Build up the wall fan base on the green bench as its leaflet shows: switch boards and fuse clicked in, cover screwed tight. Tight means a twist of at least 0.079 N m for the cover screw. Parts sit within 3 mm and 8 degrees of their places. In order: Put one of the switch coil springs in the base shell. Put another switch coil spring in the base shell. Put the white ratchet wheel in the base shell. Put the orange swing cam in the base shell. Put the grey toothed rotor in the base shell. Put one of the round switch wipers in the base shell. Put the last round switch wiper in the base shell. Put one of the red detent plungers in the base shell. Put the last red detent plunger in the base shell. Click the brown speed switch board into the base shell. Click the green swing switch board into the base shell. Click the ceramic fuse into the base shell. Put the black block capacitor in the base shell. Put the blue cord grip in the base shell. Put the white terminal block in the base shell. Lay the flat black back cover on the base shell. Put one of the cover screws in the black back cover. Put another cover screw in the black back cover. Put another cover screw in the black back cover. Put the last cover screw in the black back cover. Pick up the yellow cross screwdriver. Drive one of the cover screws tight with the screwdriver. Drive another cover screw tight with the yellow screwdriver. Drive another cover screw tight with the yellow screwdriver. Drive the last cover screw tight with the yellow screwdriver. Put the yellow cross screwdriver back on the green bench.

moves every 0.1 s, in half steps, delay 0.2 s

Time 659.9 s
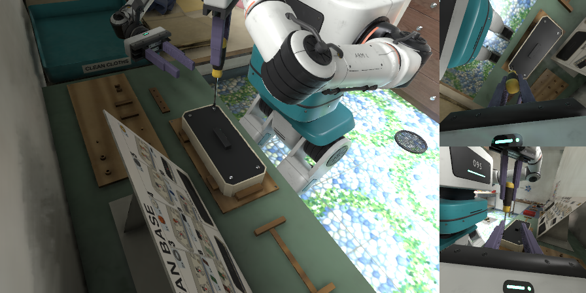C548 R489611414575507434434500425044e468582524 L508596405499600500470499405029e535557341

L500498497500418500500e536420492
L499500498500412500500e526446499
L500500500500412500500
L500500500500412500500
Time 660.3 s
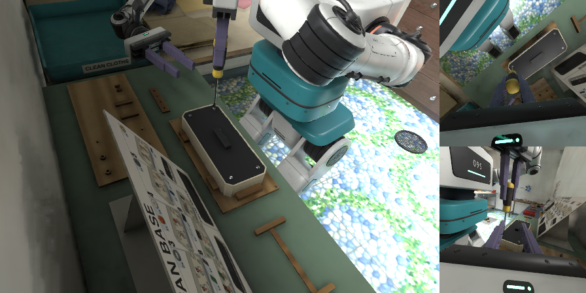C548 R489611414575507434434500425044e468582524 L508596405499600499507499400029e541545339

L499498498500412500500e512472504
L502498499500410500500e515468507
L503498500498410501500e515470507
L501500502498412501500e513474508
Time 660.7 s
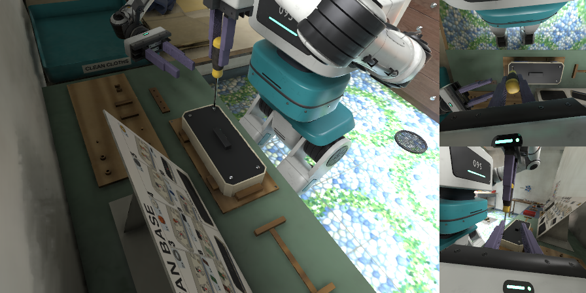C548 R489611414575507434434500425044e468582524 L508596405500600499574499433029e545536340

L502500499500412500500e513474508
L500500500500412500500
L501498502500410500500
L503500500500410500500
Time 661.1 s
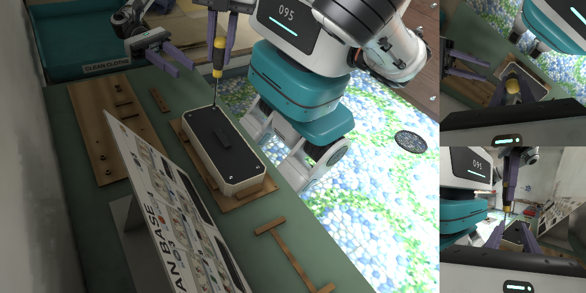C548 R489611414575507434434500425044e468582524 L509596405500600498599499486029e547532342

L500500500500412500500
L500500500500412500500
L500500500500412500500e517472510
L503500500500412500500e521470512
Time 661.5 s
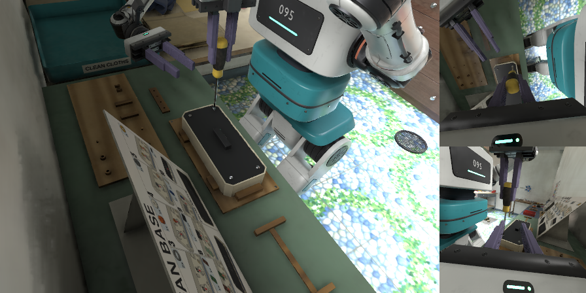C548 R489611414575507434434500425044e468582524 L509596405501600499586499552029e549527344

L501498502500410500500e522472514
L498498501500410500500e520472515
L500498500500412500500e520472515
L500500500500412500500e521472517
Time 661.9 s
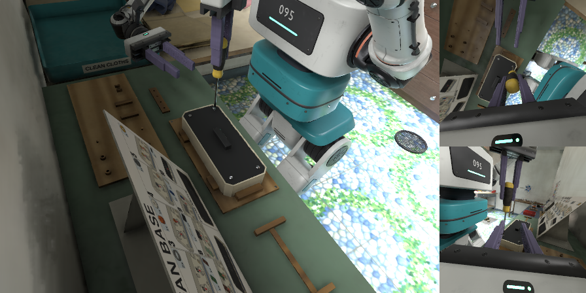C548 R489611414575507434434501425044e468582524 L509596406502600500534500594029e553521347

L500500500500412500500e522472521
L498498501500412500500e523470523
L500498500500412500500e521476519
L500500500500410500500e512488511
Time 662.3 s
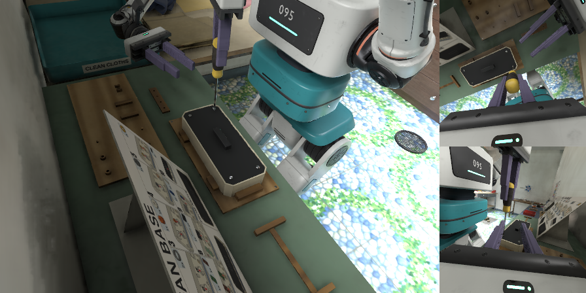C548 R489611414575507434434500425044e468582524 L509596406502600501467500594029e558515351

L500500500500410500500e506496501
L500500500500412500500e503498498
L499498498500432500500e504496499
L500500500500468500500e503498500
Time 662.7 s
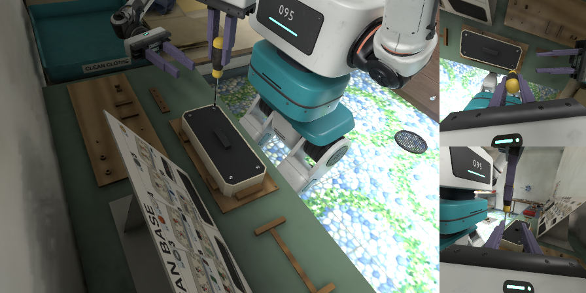C548 R489611414575507434434500425044e468582524 L509596406501600502415500552029e561512353

L498500501
hold
hold
hold
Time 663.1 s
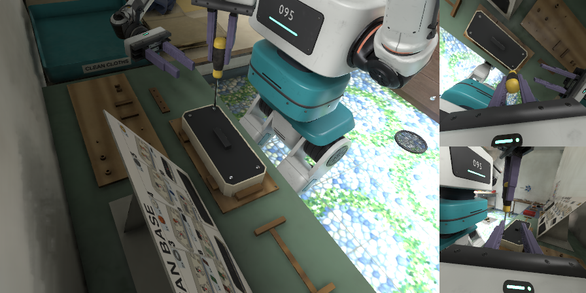C548 R489611414575507434433500425044e468582524 L508596406500600502403500523029e561511354

hold
L500502500
L500504500
L500506500
L500506500
L502506499
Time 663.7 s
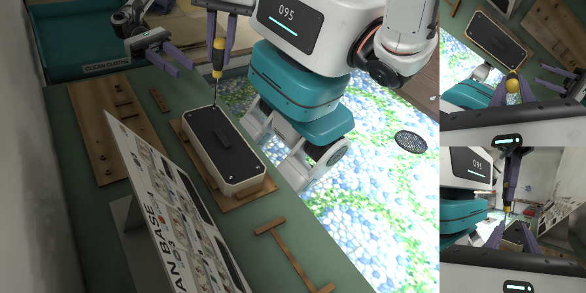C548 R489611414575507434434500425044e468582524 L508597406500600502403500524029e561511353

L500504497
L500506500
hold
L500504500
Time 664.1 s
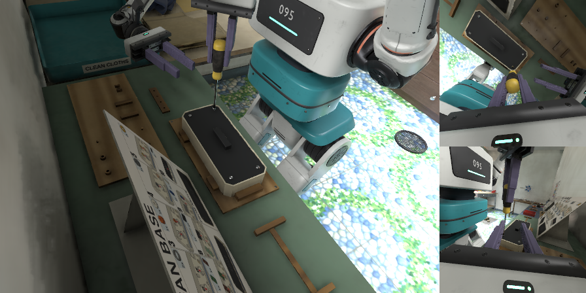C548 R489611414575507434434500425044e468582524 L508598406500600502403500524029e561512353

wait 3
L500506500
L500508500
hold
L502508499500512500500
L502508499500534500500
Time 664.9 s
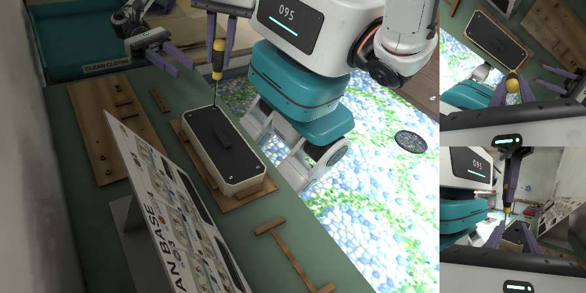C548 R489611414575507434434500425044e468582524 L508598406500600502403500524029e561512353

L502506499500552500500
L502506499500558500500
L502508499500558500500
L502508499500558500500
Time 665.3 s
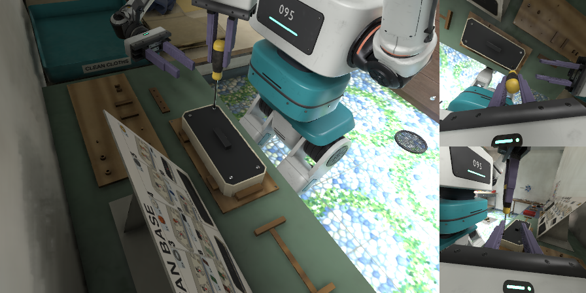C548 R489611414575507434434500425044e468582524 L509598406500600502411499545029e559514351

L502508499500558500500
L498508501499558498500
L498506501499558498500
L499508496502556499500
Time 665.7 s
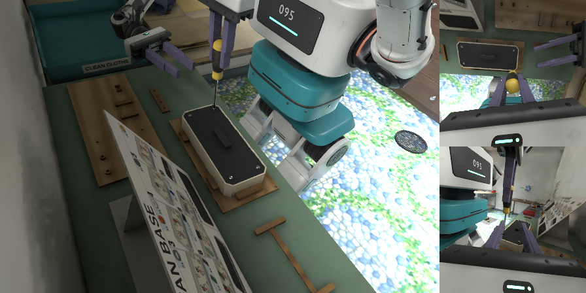C548 R489611414575507434434500425044e468582524 L509598406500600501438499578029e555519347

L499508496502556499500
L502506499500558500500
L503508500498558501500
L500508497500558500500
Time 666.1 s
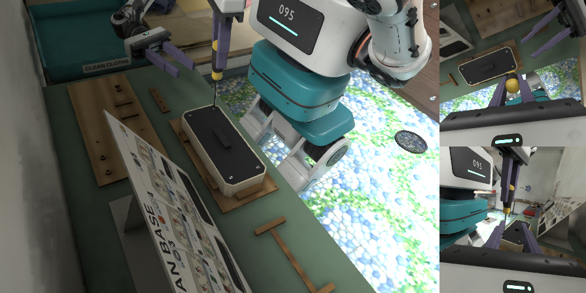C548 R489611414575507434433500425044e468582524 L509598406502600501476499597029e552524344

L496508498500558497500
L498508501499558498500
L503508500498558501500
L502508496501558502500
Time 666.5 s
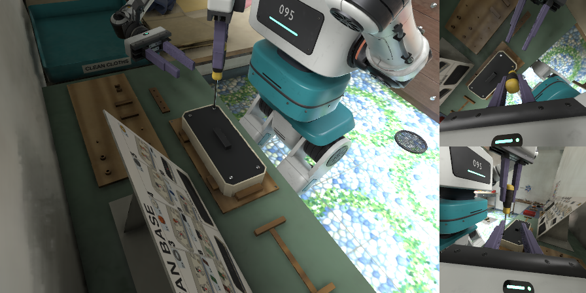C548 R489611414575507434433500425044e468582524 L509598405502600500525499597029e548530342

L499506496502558499500
L497508500499558498500
L497508500499558498500
L499508498500558500500
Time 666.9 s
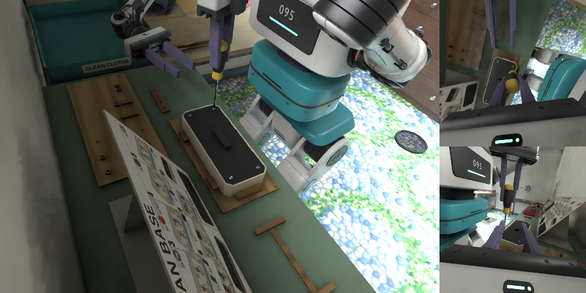C548 R489611414575507434433500425044e468582524 L509598405502600500563499577029e545535341

L500506500500558500500
L500508500500558500500
L499508498500558500500
L500508500500558500500
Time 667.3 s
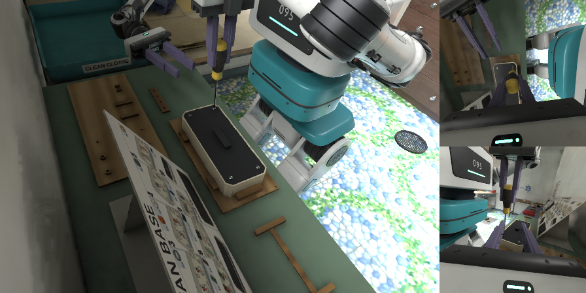C548 R489611414575507434434500425044e468582524 L509598405502600499588499548029e543538341

L500506500500558500500
L500508500500558500500
L500508500500556500500
L500508500500556500500
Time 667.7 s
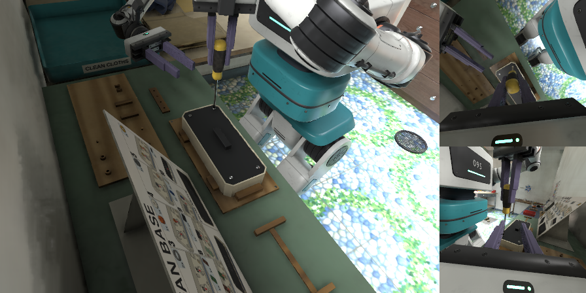C548 R489611414575507434434500425044e468582524 L509598405501600498600499507029e541542340

L500506500500558500500
L500508500500558500500
L500508500500558500500
L500508500500558500500
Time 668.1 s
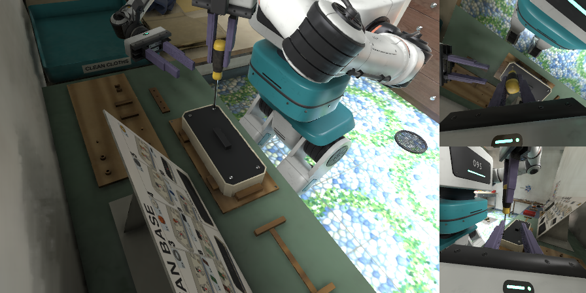C548 R489611414575507434434500425044e468582524 L509598405500600498593499464029e540546340

L498506497502558499500
L498508497502558499500
L500508500500558500500
L501508502498558501500
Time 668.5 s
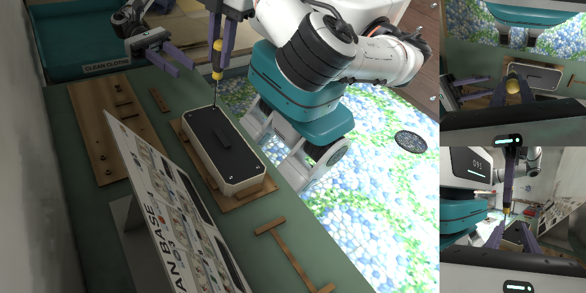C548 R489611414575507434434500425044e468582524 L509598405499600499570499428029e538550340

L500506500500558500500
L500506500500558500500
L500508500500558500500
L500508500500558500500
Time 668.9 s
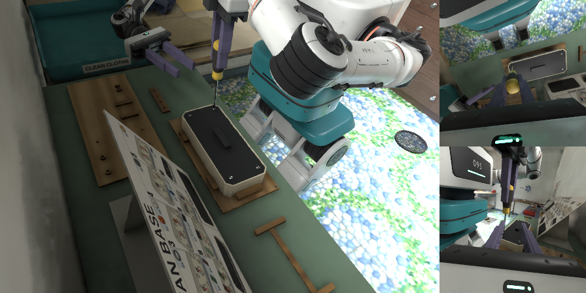C548 R489611414575507434434500425044e468582524 L508598405499600499533499406029e537554340

L500508500500558500500
L500506500500558500500
L502502499500542500500
L502498499500516500500
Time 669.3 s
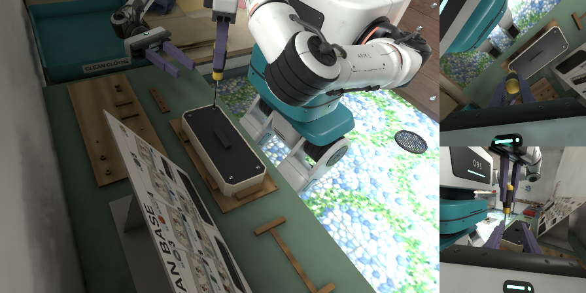C548 R489611414575507434434500425044e468582524 L508598405498600500490499401029e536557340

L502496499500498500500
L498498501499492498500
L498498501499492498500
L500496500
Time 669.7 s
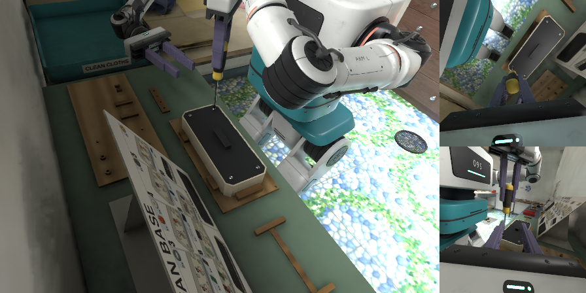C548 R489611414575507434434500425044e468582524 L509598405498600500473499404029e536558340

L500494500
hold
L500498500
L500498500
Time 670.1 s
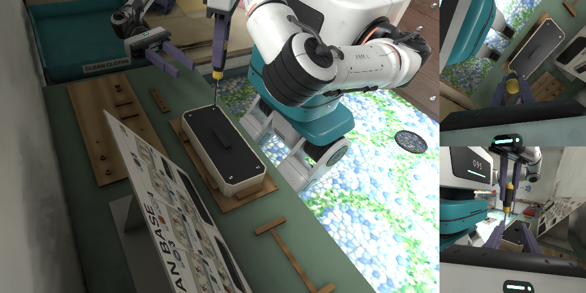C548 R489611414575507434434500425044e468582524 L508597405498600499477499403029e535558341

hold
hold
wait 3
Le505492497
hold
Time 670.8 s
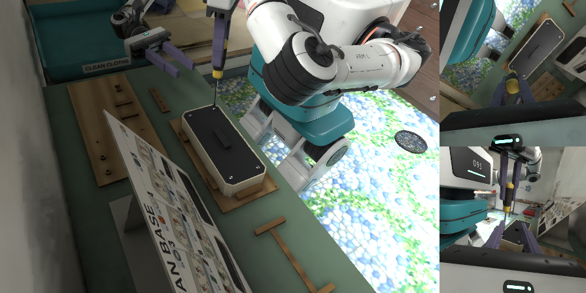C548 R489611414575507434434500425044e468582524 L508597405498600499477499403029e535557341

L500498500500480500500e514468492
L500498500500444500500e532428487
L499498498500418500500e538420491
L502498499501410502500e525446497
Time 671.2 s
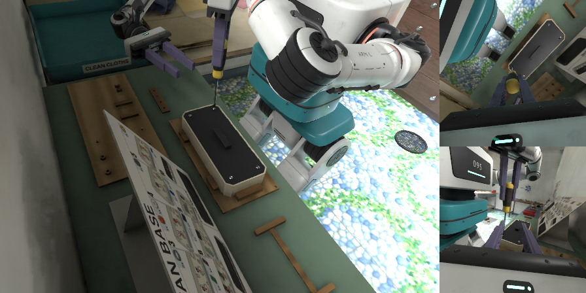C548 R489611414575507434434500425044e468582524 L508597405499600499489499401029e539549340

L500500500500412500500e516468501
L500500500500412500500e512474504
L499498498500412500500e512474504
L499498498500412500500e513472505
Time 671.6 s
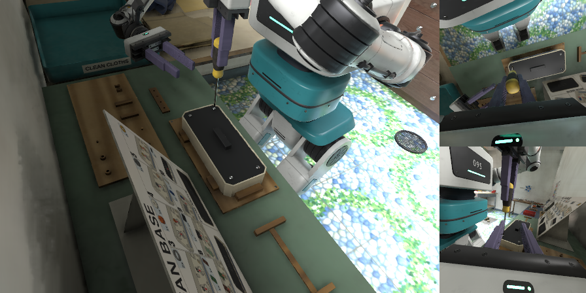C548 R489611414575507434434500425044e468582524 L509597405499600499546499411029e543541340

L502500499500410500500e513472505
L500500500500410500500e513474508
L500500500500412500500e513474508
L502500499500412500500
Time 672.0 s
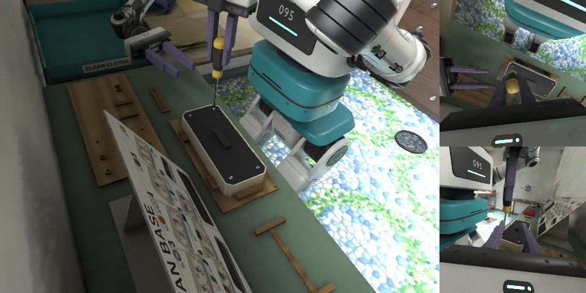C548 R489611414575507434434500425044e468582524 L509597405500600498592499460029e545535341

L500498500500412500500
L502498499500412500500
L500500500500412500500
L503500500500410500500
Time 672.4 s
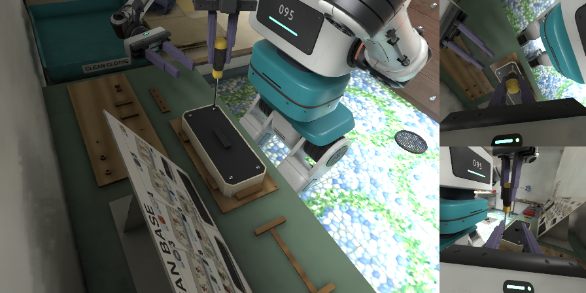C548 R489611414575507434434500425044e468582524 L509597405501600499596499527029e548530342

L501500502500410500500e515472514
L501500502500412500500e519470516
L500498500500412500500e519472516
L498498501500412500500e519472516
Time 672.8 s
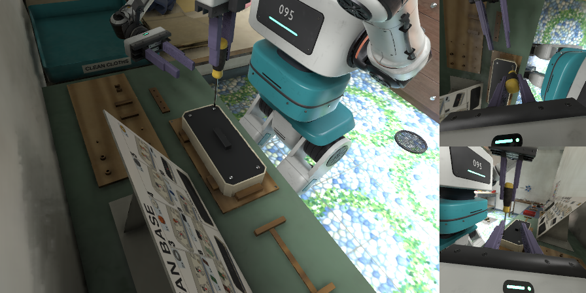C548 R489611414575507434434500425044e467582524 L509597405501600499558500582029e551524345

L498498501500412500500e520472518
L500500500500410500500e521472519
L500500500500410500500e522472521
L500500500500412500500e523472523
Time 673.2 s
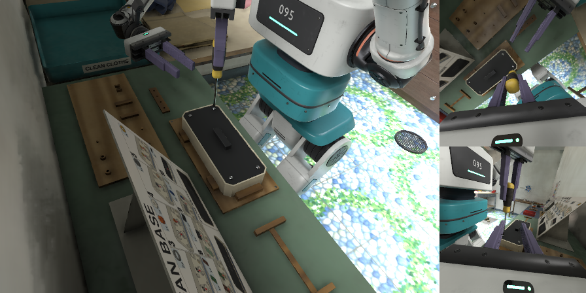C548 R489611414575507434434500425044e467582524 L509596406502600500494500600029e555518348

L498498501500412500500e521476519
L500498500500412500500e513486508
L500498500500412500500e506496498
L500500500500412500500e505498497
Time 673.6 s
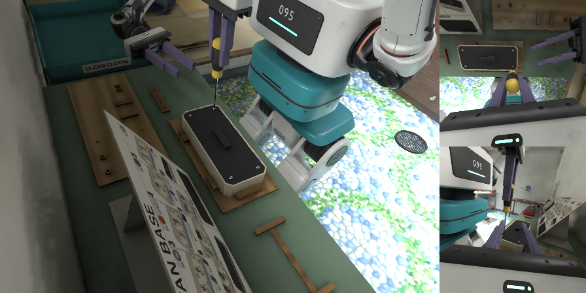C548 R489611414575507434434500425044e468582524 L509597406501600501432500573029e560512353

L500500500500432500500e506496501
L500498500500466500500e504498502
hold
hold
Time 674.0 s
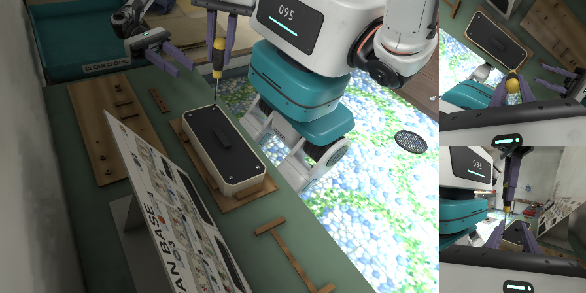C548 R489611414575507434433500425044e468582524 L508596405500600502402500520029e561511354

hold
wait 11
L498502501
L498504501
L500506500
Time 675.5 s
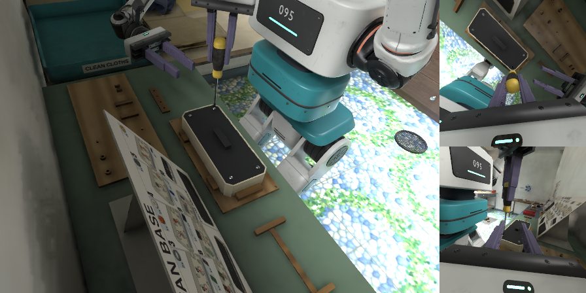C548 R489611414575507434434500425044e468582524 L508596405500600502401500516029e561511354

hold
L500504500
L500504500
L500506500
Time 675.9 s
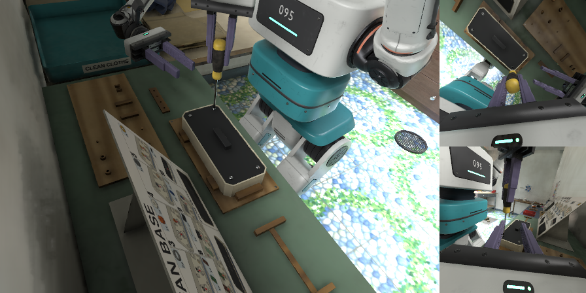C548 R489611414575507434434500425044e468582524 L508597406500600502401500516029e561511354

L500506500
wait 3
L500504500
hold
L500506500
hold
L500508500
L500508500500512500500
L500508500500536500500
